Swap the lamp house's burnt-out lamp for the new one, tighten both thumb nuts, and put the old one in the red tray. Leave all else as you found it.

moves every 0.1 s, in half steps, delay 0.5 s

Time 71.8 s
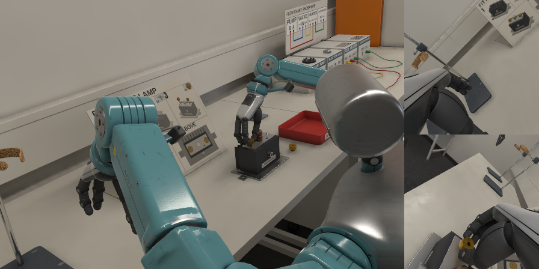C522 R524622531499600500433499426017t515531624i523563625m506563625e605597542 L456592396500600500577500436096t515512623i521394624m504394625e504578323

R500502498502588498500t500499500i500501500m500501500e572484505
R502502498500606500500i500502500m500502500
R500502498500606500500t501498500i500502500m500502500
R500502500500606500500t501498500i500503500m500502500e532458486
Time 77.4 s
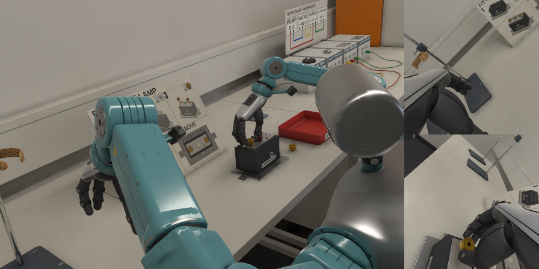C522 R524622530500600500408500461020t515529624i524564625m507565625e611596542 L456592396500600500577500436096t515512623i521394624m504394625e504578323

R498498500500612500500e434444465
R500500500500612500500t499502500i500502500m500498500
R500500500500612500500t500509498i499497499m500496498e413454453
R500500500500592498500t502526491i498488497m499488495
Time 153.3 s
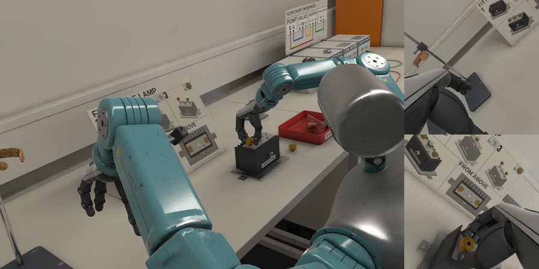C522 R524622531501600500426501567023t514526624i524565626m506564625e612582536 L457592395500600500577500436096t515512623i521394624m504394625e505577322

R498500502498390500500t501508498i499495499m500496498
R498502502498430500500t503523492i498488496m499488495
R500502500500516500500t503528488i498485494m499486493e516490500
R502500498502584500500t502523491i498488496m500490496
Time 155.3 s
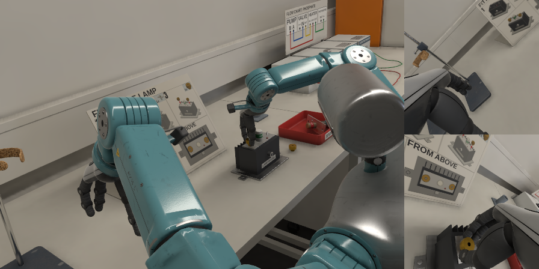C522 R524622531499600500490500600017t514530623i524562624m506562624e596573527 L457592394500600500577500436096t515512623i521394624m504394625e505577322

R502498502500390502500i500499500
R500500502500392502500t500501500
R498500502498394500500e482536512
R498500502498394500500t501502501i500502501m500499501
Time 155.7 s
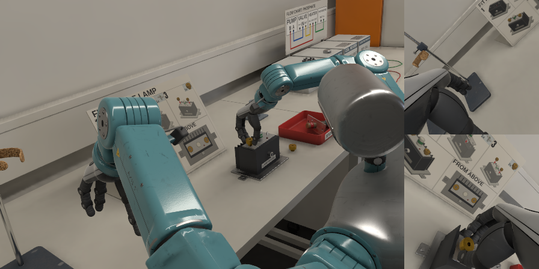C522 R524622531500600500432500573022t515528624i524565625m506564625e610581535 L457592394500600500577500436096t515512623i521394624m504394625e505577322

R500500500498390500500t501508498i499497499m500497499
R500502500500404502500t503525491i498488496m499489495
R498502500500480500500t505537482i497481493m499483491e484498498
R500500498500562498500t504532485i498483494m499486493
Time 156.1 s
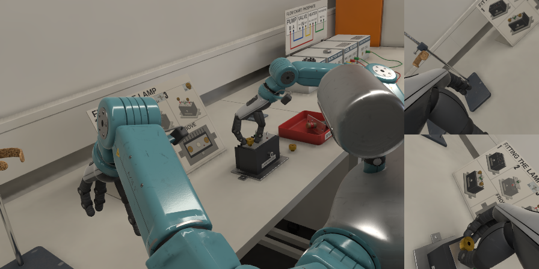C522 R524622531500600501401500510022t514528624i524565625m506565625e617592540 L457592395500600500577500436096t515512623i521394624m504394625e505578322

R500500498502602500500t503530487m500489496
R500500498500608502500t503527488i498485495m500490496e559468493
R498500498500606502500t504524491i498488497m501492498
R498500498500606500500t504519493i498490497m500494498
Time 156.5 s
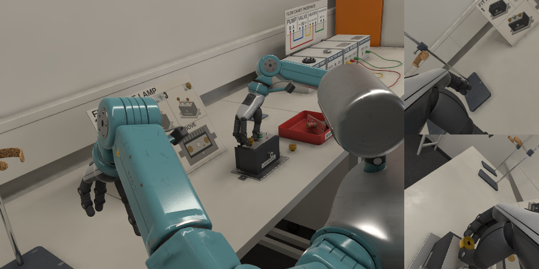C522 R524622531500600500427500432017t515532624i523565625m506563624e605598541 L457592395500600500577500436096t515512623i521394624m504394625e505577322

R496500498500608500500t503513496i499493498m500497499
R496500498502610500500t503509498i499495499m500499500e461440471
R496500498502612500500t503507498i499497499m501500500
R496500499502614500500t503506498m501501500
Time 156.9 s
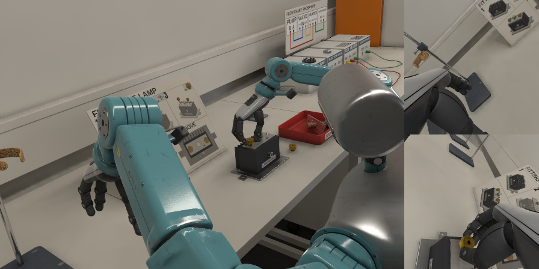C522 R524622531501600500403501474015t514533623i524564624m505561623e616593541 L457592395500600500577500436096t515512623i521394624m504394625e505577322

R496502501502612500500i499498499e415452453
R496502499502610500500t504511497i499496499m500498499
R498500500502576500500t505519494i499494498m499494498
R498500502502532498500t506527490i498489497m499490496
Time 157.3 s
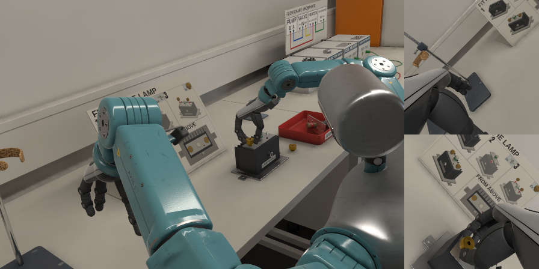C522 R524622531501600499419501559017t513531624i524564625m506562624e614582536 L457592395500600500577500436096t515512623i521394624m504394625e505577322

Ri498488497m500489496
hold
R498500502502496500500t505521493i499490497m500493497
R498500502500462500500t502509498i500496499m499497499
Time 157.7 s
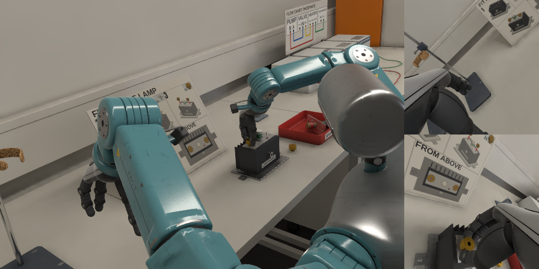C522 R524622530500600499488501599018t513530624i524564624m507563624e597573527 L457592394500600500577500436096t515512623i521394624m504394625e505577322

R498500502500420500500t499500500i500501500m499500500e566518535
R500500502500394500500t500499500i500502500m500501500
R500500500500388500500t500499500i500502500m500502500
R500500500500388500500t500499500i500502500m500503500e576550538
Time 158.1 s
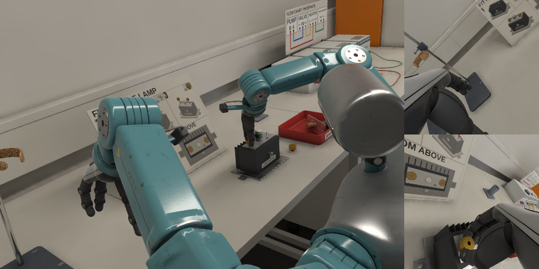C522 R524622530500600500502500600016t513531624i523563625m506562624e593572525 L457592394500600500577500436096t515512623i521394624m504394625e505577322

R500498502500388500500t500501500i499500500m500500499
R500498502498390500500t500501499i500499499
R500500502498394500500i500498500m500499500
R500502502498394502500i500499500e492540515
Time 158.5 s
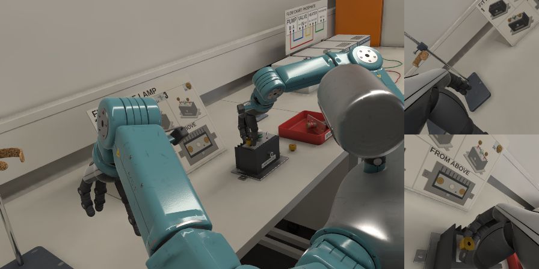C522 R524622531500600500455500589019t513529624i524565625m505563624e605576532 L457592395500600500577500436096t515512623i521394624m504394625e505578322

R500502502498394502500t502499501i500502501m501502502
R500500502500392500500i500501500m501502501
R498502502500390500500t503519494i499490497m500492497
R498500500500446500500t505537483i498480493m499482491
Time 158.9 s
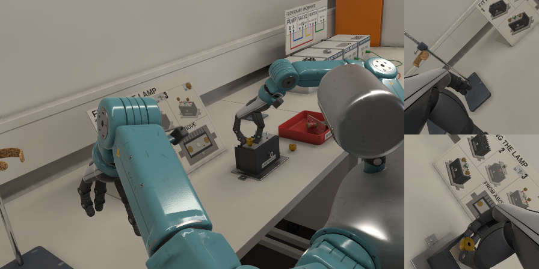C522 R524622530501600501407501537021t513529624i523566625m505565624e617587539 L457592394500600500577500436096t515512623i521394624m504394625e505578322

R500500500500534500500t505541479i497478492m499480491e528488502
R502500498502590500500t504536482i497481493m500485493
R502500496502606500500t504533485i497482494m500487494
R500500498500608500500t504526489i497486495m499489495
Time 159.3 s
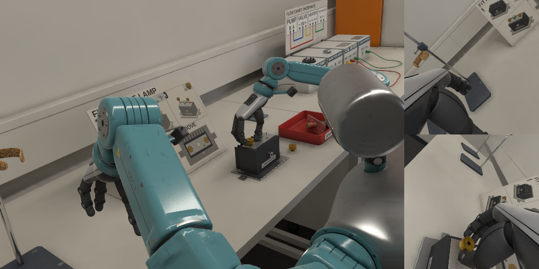C522 R524622531500600500408500461023t514528624i523566625m506565625e611595541 L457592394500600500577500436096t515512623i521394624m504394625e505577322

R500500498500608500500t503519493i497490497m499492497e522452483
R498500498500608500500t503512497i498494499m500496499
R498500500502608500500t502507498i499496499m501498500
R498500500502610500500t502505499i499497499m500499500
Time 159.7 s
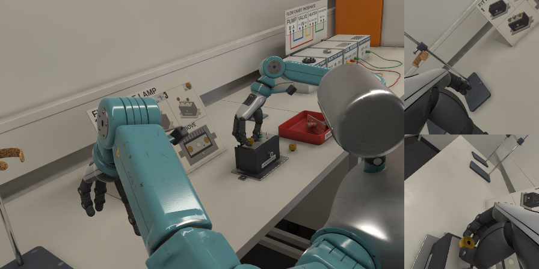C522 R524622531500600500410500457015t515533623i524563625m506562624e612595541 L457592395500600500577500436096t515512623i521394624m504394625e505577322

R498500500502612500500t502504499i500498499m501500500e431440459
R498502500502614500500t502504499
R498502500502614498500t503507498m500499499
R498500500502570498500t502504499m499499500
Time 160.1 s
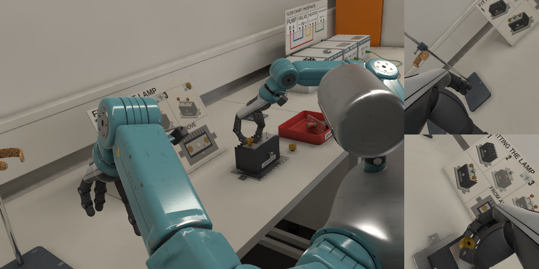C522 R524622531501600500403501525016t514532623i524563625m506562624e617586538 L457592394500600500577500436096t515512623i521394624m504394625e505577322

R500500500502484498500t500501500i499500500e512500504
R502500502500418500500t500499500i500501500m500501500
R502500502500392500500t500498500i500502500e585540545
R500502502500388500500t499498500i500502500m500502500
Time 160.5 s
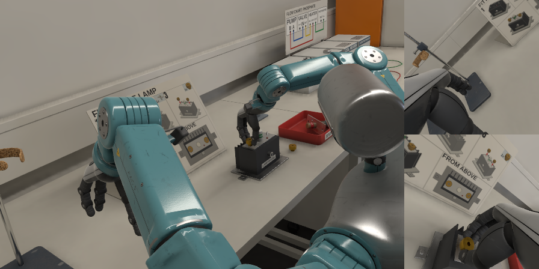C522 R524622531500600499461501592019t514530624i524563625m507563625e604574530 L457592394500600500577500436096t515512623i521394624m504394625e505577322

R500500500500388500500t500497500i500503500m500503500
R502500502500388500500t500499500i499500500m500501500e551554529
R500500502500390502500i500499500
R500500502500392502500t501501500i500499500e499556522
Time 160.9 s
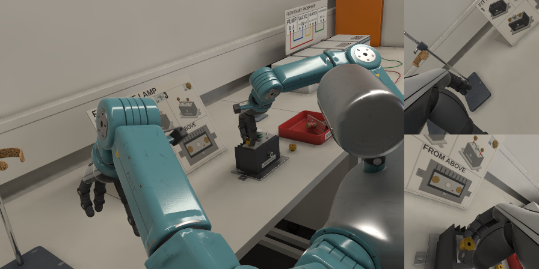C522 R524622530500600499463501593020t514529624i524564625m506564625e603574530 L457592394500600500577500436096t515512623i521394624m504394625e505577322

R499500504500394500500i500501500
R499502504498394500500t501503500i500498500m500497500
R500502500498392500500t501508498i500497499m500497499
R500500500500416500500t503525492i499488497m500489496
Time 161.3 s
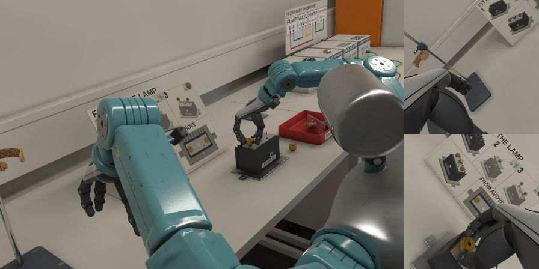C522 R524622531501600500407501536025t514526624i524567625m506567625e617585538 L457592395500600500577500436096t515512623i521394624m504394625e505578322

R500500500502496500500t505537483i497481493m499483492
R500500498502572500500i497481493e556482503
R500500498500604500500t503534484m499484493
R500500498500608500500t502529488i498484495m500487495
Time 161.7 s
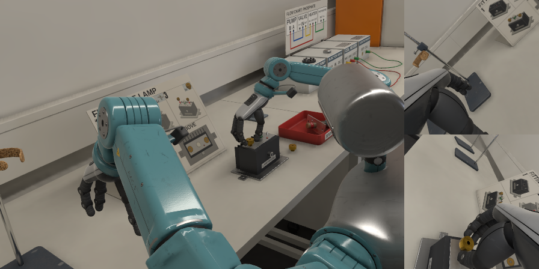C522 R524622531500600500409500459023t515528624i524566625m506565625e612595541 L457592395500600500577500436096t515512623i521394624m504394625e505577322

R498500498500608500500t502525490i498487496m500489496
R498500498500606502500t502519493i498491497m500492497e508454483
R498500498500608502500t501512496i498494498m500495498
R498500500500610500500t501508498i499496499m501497499
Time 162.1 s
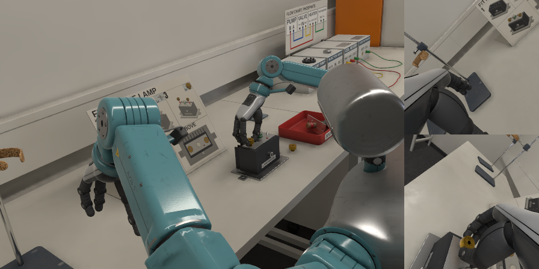C522 R524623531501600500413501450015t516533623i524564625m506562624e610596541 L457592395500600500577500436096t515512623i521394624m504394625e505577322

R498500500500612500500t501506499i499497500m501498500e436446468
R498500500502612500500m500498499
R498502500502612498500t502508498m500497499e411454452
R498502500500598498500t502506498i500498499m500498499
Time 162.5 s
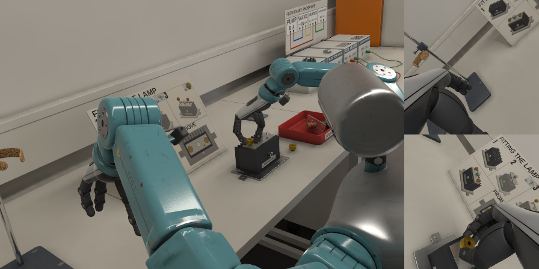C522 R524622531501600500404501527016t515532624i524563625m506562625e617589539 L457592395500600500577500436096t515512623i521394624m504394625e505577322

R498500500500522498500t501502500i500499500m500499500
R500502500500438500500t500499500i500501500m500501500e545518526
R502502502500396500500i500502500m500501500
R500500502500388500500t500498500i500503500m500502500e582544541
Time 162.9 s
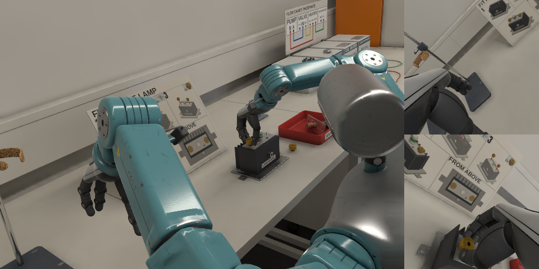C522 R524622531499600500453500588018t514530624i523564625m506563625e605578533 L457592394500600500577500436096t515512623i521394624m504394625e505577322

R500500500500388500500t500498500i500503500m500503500
R502500500498388500500t500499500i500501500m500502500
R502500502498390500500
R500500502500392500500e508544517
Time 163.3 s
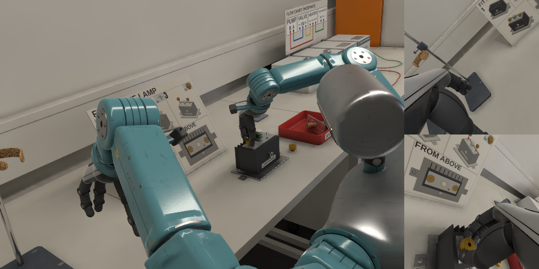C522 R524622531500600500470500595020t514529624i524564625m506564625e601576530 L457592394500600500577500436096t515512623i521394624m504394625e505578322

R500500502500394500500
R500500502498394500500t501502500i500498500m500499500
R500500502498392500500t501504500e443526503
R498500500498396502500t502517496i499493498m500493498
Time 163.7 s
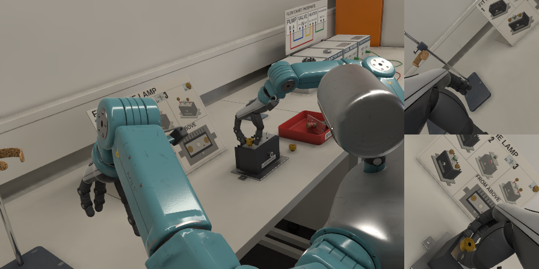C522 R524622530501600500410500543025t514527624i524567625m506567625e616586538 L457592394500600500577500436096t515512623i521394624m504394625e505578322

R498500498500462502500t503529488i498485495m499487494
R500502498502548500500t503527489
R500502498502598498500t502525490i499489496m500492496e568474501 Le500500500
R500502498500608500500t502522491m500492497
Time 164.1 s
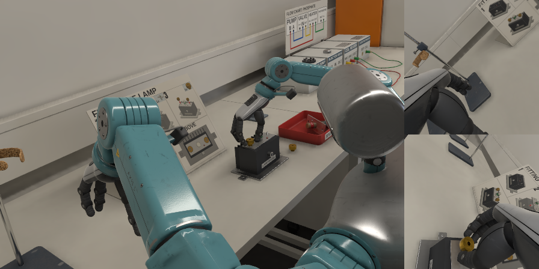C522 R524622531501600500406501466024t514527624i524566625m506566625e613595541 L457592394500600500577500436096t515512623i521394624m504394625e505578322

R500500498500606502500t502521492i498490497m500493497
R498500500500606502500t502518494i498492498m500493498
R498500500500608500500t503517494i498493498m500494498e491446479
R498502500500610500500t503516495
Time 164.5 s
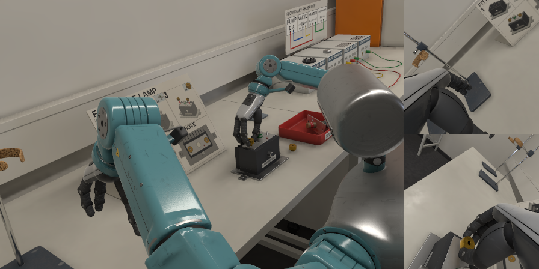C522 R524622531500600500417500444016t515532623i524563625m505562624e609597541 L457592395500600500577500436096t515512623i521394624m504394625e505577322

R498502500500612500500t502515495i499494498m500495498
R498502502500612500500t502514495e426448462
R498502502500612500500
R498502502500612500500t503517494i499493498m500495498e408462450
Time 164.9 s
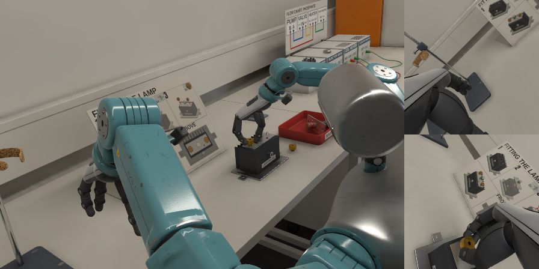C522 R524622531500600500402500519016t514532623i524563625m506563624e618589539 L457592394500600500577500436096t515512623i521394624m504394625e505577322

R498502502502584498500t503522492i498491497m500492497
R498500500502540498500t504524491i498490497
R500502502t504525491i498489497m500491497
Rm500490497
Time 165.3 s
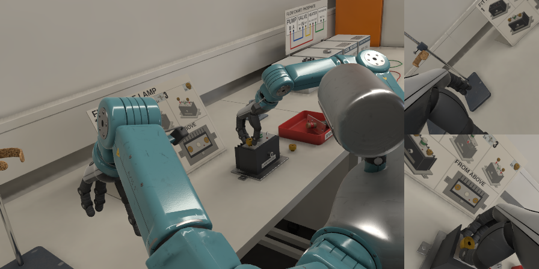C522 R524623530500600499446501584017t514531624i524563625m506563624e607578533 L457592394500600500577500436096t515512623i521394624m504394625e505577322

Rt504523492i499490497m500491497
R500502502498472500500t502511497i499495499m500496499
R500500502498428500500t500500499i499500500m500500499
R500500502498398498500t500499500i500501500m500501500e583532545
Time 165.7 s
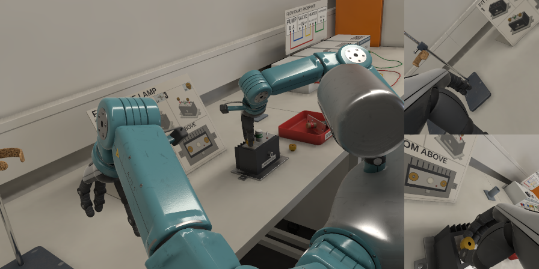C522 R524623530500600501502499600016t514532623i523563624m506563624e594572526 L457592394500600500577500436096t515512623i521394624m504394625e505577322

R500502502498388498500t500499500i500502500m500502500
R500500500498386500500t499499500i500503500m500503500e579554542
R502500500498386500500t499502500i500500499m500500499
R502498502500388500500i500499500m500499500
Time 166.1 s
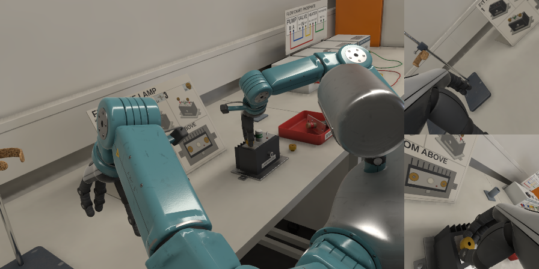C522 R524622530500600501495499600017t514531624i524563625m506563624e595573527 L457592394500600500577500436096t515512623i521394624m504394625e505577322

R500500502498390502500e522550521
R500500502498392502500t500501499
R500500502498394502500
R500500502498392500500t501504500
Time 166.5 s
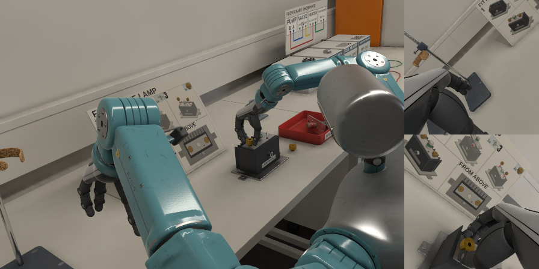C522 R523623530501600500426501567022t514528624i523565625m506565624e612581536 L457592394500600500577500436096t515512623i521394624m504394625e505577322

R498500502500390500500t503518496i499491498m500493498e424520498
R498500500500430502500t504532487i498484494m499486494
R498500500500516500500t504537482i498480492m499483492
R500500498500582500500t503531486i498484494m499488494e560480502 Le500500500
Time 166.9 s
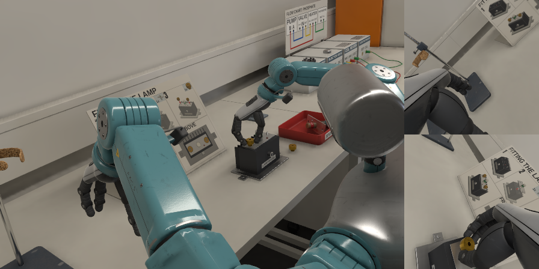C522 R524622531501600501400501493021t514529624i523565625m506565624e617592540 L457592395500600500577500436096t515512623i521394624m504394625e505577322

R500500498500606500500t502525490i498488496m500491496
R500500498500608502500t502519493i498492497m500494498
R498500498500606502500t502513496i498495498m500496499
R498500500500606500500t502507498i499497499m500499500e501450480
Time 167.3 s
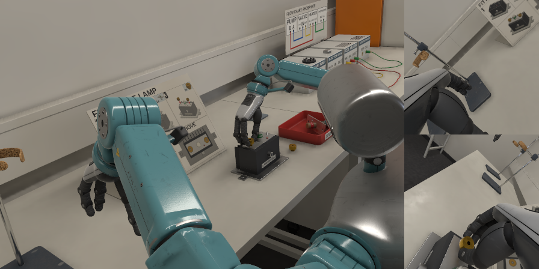C522 R524622531500600500428500431016t516531624i523564625m506562624e605597541 L457592395500600500577500436096t515512623i521394624m504394625e505577322

R498500500500610500500t503505499i499498500
R498500500500612500500
R498500500500612500500t503511497i499495499m500497499e434442463
R498502502500612500500t503513496m500496498
